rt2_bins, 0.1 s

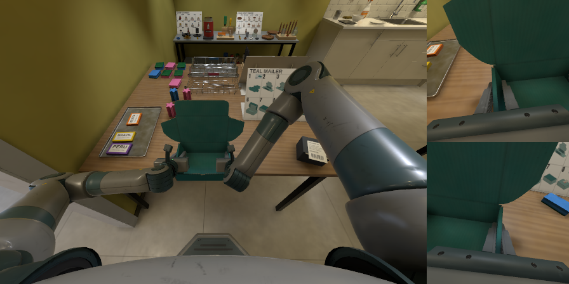R 542 -75 809, 79 0 -61, 1 -100 0, 9. L 536 159 821, 80 -3 -60, 0 -100 6, 23. Base. Head 0 50. Camera 131 1 1400, 64 0 -77, 0 -100 0

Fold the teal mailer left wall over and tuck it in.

0 128 128 128 128 128 128 254 128 129 127 129 128 127 228 128 128 128 128 128
